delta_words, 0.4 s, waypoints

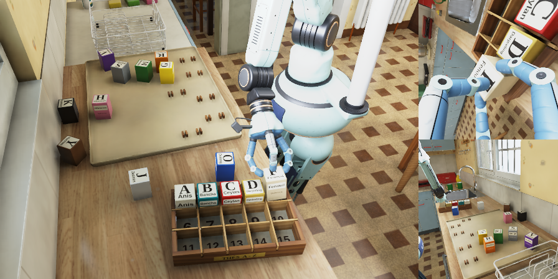R 162 650 584, 15 56 -81, 2 82 57, 28, tips 0 -6 135, 31 2 144, -30 2 144. Base. Camera 764, 0 68 73, 100 0 0

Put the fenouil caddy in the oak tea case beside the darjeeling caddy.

R right 2 down 3 near 1 tipaway 1 tipleft 1 close 15t500500500i465494484m535494484 B500500500
